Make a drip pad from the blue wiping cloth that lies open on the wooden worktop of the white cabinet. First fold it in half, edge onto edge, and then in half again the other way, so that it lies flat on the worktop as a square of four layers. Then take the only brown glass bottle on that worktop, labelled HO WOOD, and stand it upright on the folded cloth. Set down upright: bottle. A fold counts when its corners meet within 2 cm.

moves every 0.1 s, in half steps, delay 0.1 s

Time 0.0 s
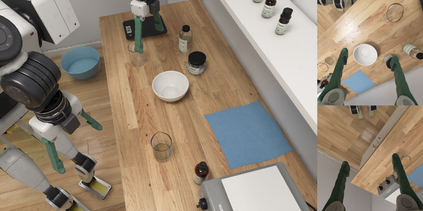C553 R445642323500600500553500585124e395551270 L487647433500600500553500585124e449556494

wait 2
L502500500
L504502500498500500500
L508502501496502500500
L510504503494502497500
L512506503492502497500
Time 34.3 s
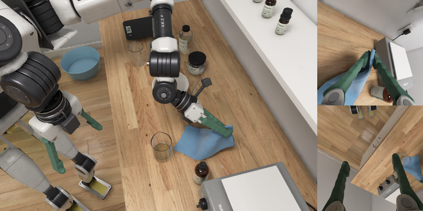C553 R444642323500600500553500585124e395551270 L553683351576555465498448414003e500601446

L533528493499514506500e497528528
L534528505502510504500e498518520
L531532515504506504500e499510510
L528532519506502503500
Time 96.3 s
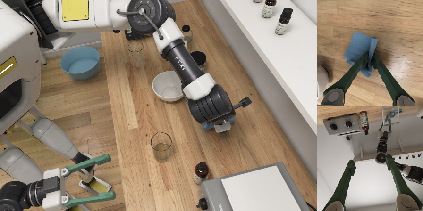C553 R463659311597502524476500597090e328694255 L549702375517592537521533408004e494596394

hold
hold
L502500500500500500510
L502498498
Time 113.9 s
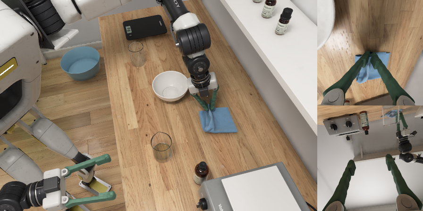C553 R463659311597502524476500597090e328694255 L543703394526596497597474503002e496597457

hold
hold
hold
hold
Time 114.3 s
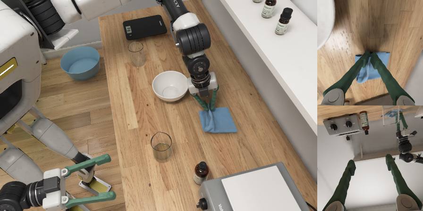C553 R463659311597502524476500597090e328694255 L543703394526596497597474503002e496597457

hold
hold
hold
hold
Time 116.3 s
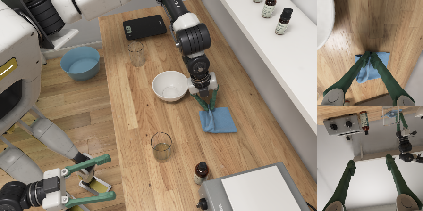C553 R463659311597502524476500597090e328694255 L543703394526596497597474503002e496597457

hold
hold
hold
hold
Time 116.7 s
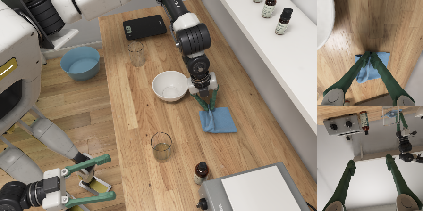C553 R463659311597502524476500597090e328694255 L543703394526596497597474503002e496597457

hold
hold
hold
hold
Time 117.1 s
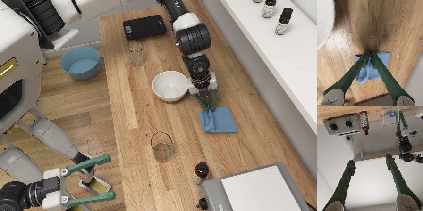C553 R463659311597502524476500597090e328694255 L543703394526596497596474503002e496597457

hold
hold
hold
L500498500
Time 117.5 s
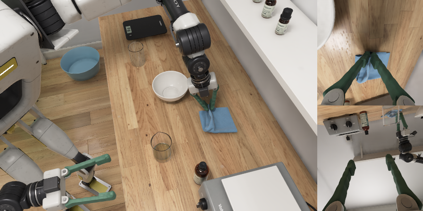C553 R463659311597502524476500597090e328694255 L543703394526596497597474503002e496597457

L494484499
L488468499
L480468498
L476476498500500502500
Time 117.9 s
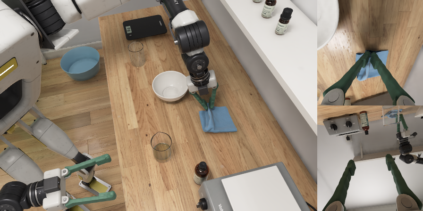C553 R463659311597502524476500597090e328694255 L541699394526596496596474503002e496596459

L474484495
L472490497
L472498497e498492502
L472504499e498492502
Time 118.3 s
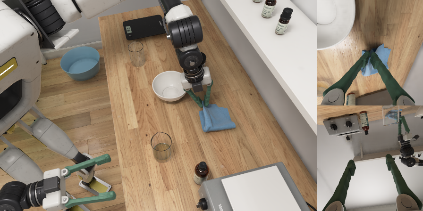C553 R463660311597502524476500597090e328694255 L535695393526597496597474503002e495593460

L474508497
L480512498
L488508499
hold
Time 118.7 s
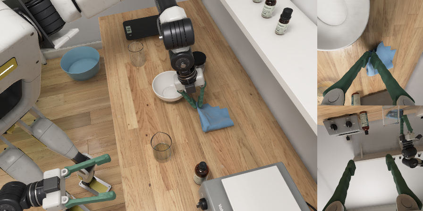C553 R463660311597502524476500597090e328694255 L530697393526597496597474503002e495593460

hold
hold
hold
hold
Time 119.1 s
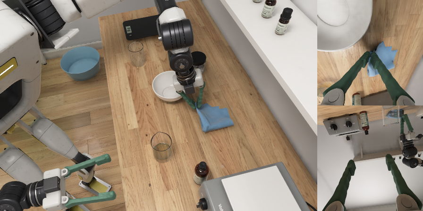C553 R463659311597502524476500597090e328694255 L530697393526597496597475503002e495593460

hold
hold
hold
hold
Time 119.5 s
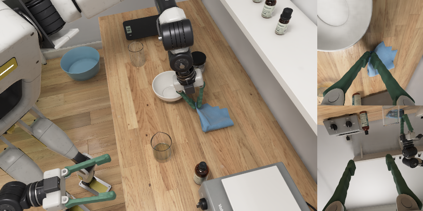C553 R463659311597502524476500597090e328694255 L530697393526597496597475503002e495593460

hold
hold
hold
hold
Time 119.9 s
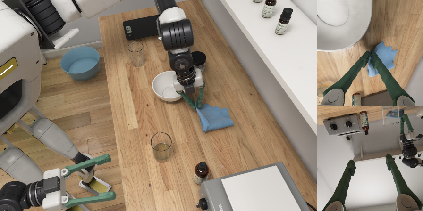C553 R463659311597502524476500597090e328694255 L530697393526597496597475503002e495593460

hold
hold
hold
hold
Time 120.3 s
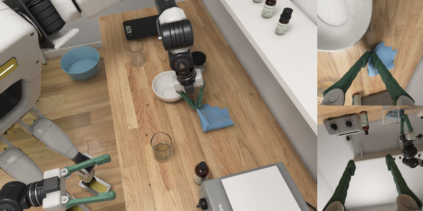C553 R463659311597502524476500597090e328694255 L530697393526597496597475503002e495593460

hold
hold
hold
hold
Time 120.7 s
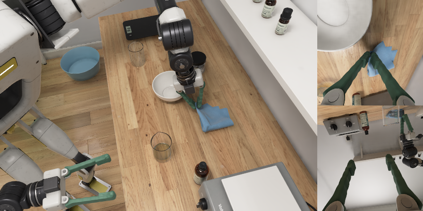C553 R463659311597502524476500597090e328694255 L530697393526597496597475503002e495593460

hold
hold
hold
hold
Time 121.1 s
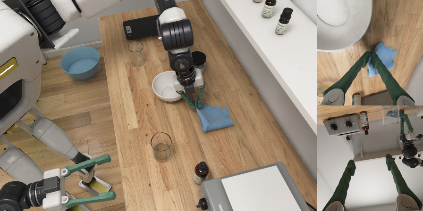C553 R463659311597502524476500597090e328694255 L530697393526597496597475503002e495593460

hold
hold
hold
hold
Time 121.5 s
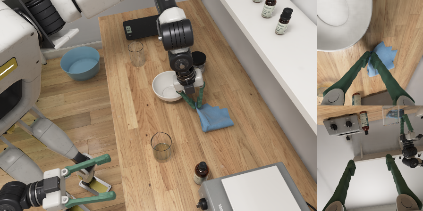C553 R463659311597502524476500597090e328694255 L530697393526597496597475503002e495593460

hold
hold
hold
hold
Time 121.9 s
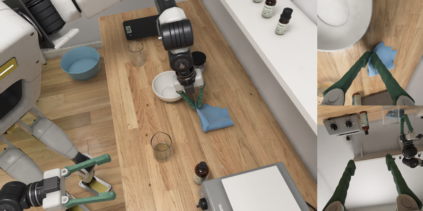C553 R463659311597502524476500597090e328694255 L530697393526597496597475503002e495593460

hold
hold
hold
hold
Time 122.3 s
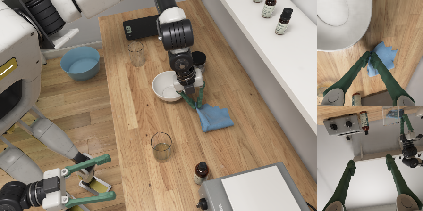C553 R463659311597502524476500597090e328694255 L530697393526597496597475503002e495593460

hold
hold
hold
hold
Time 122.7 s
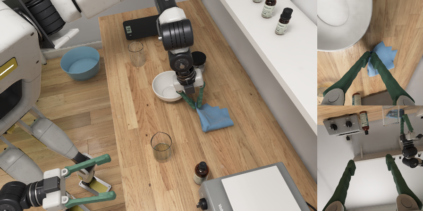C553 R463659311597502524476500597090e328694255 L530697393526597496597475503002e495593460

hold
hold
hold
hold
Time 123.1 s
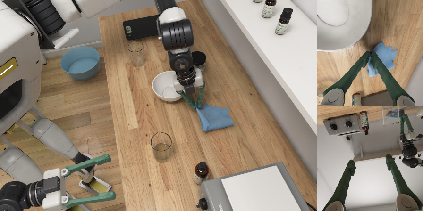C553 R463659311597502524476500597090e328694255 L530697393526597496597475503002e495593460

hold
hold
hold
hold
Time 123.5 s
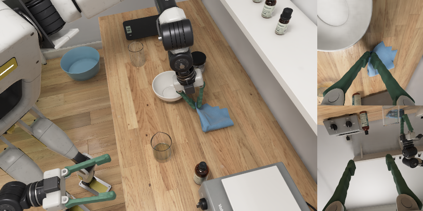C553 R463659311597502524476500597090e328694255 L530697393526597496597475503002e495593460

hold
hold
hold
hold
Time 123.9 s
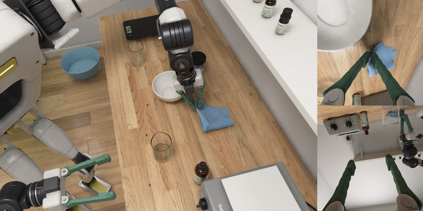C553 R463659311597502524476500597090e328694255 L530697393526597496597475503002e495593460

hold
hold
hold
hold
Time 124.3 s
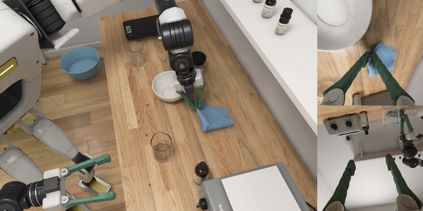C553 R463659311597502524476500597090e328694255 L530697393526597496597474503002e495593460

hold
hold
hold
hold
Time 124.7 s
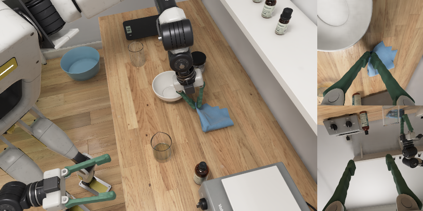C553 R463659311597502524476500597090e328694255 L530697393526597496597475503002e495593460

hold
hold
hold
hold
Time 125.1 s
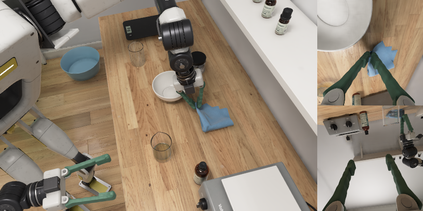C553 R463659311597502524476500597090e328694255 L530697393526597496597475503002e495593460

hold
hold
hold
hold
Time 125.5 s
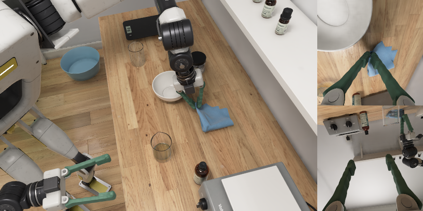C553 R463659311597502524476500597090e328694255 L530697393526597496597474503002e495593460

hold
hold
hold
hold
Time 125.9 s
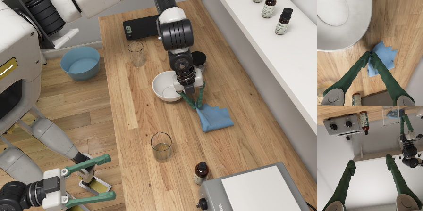C553 R463659311597502524476500597090e328694255 L530697393526597496597475503002e495593460

hold
hold
hold
hold
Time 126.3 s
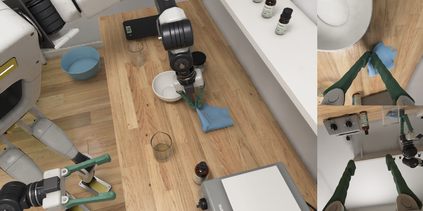C553 R463659311597502524476500597090e328694255 L530697393526597496597475503002e495593460

hold
hold
hold
hold
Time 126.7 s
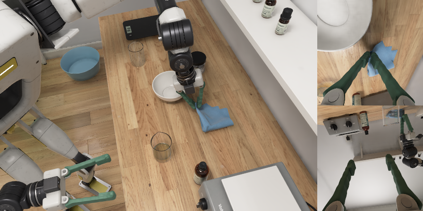C553 R463659311597502524476500597090e328694255 L530697393526597496597475503002e495593460

hold
hold
hold
hold
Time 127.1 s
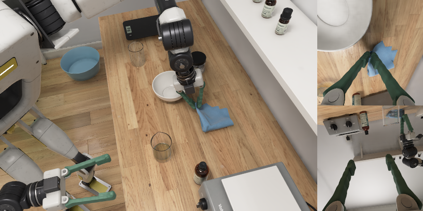C553 R463659311597502524476500597090e328694255 L530697393526597496597475503002e495593460

hold
hold
hold
hold
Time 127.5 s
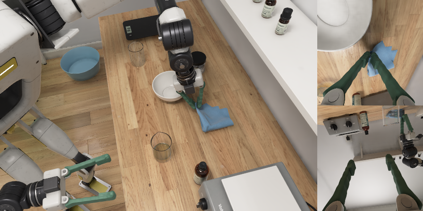C553 R463659311597502524476500597090e328694255 L530697393526597496597475503002e495593460

hold
hold
hold
hold
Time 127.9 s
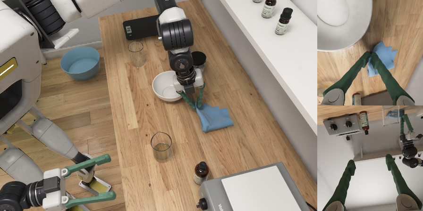C553 R463659311597502524476500597090e328694255 L530697393526597496597475503002e495593460

hold
L496510498503498494500
L490518497505496486500
L484518494506494484500
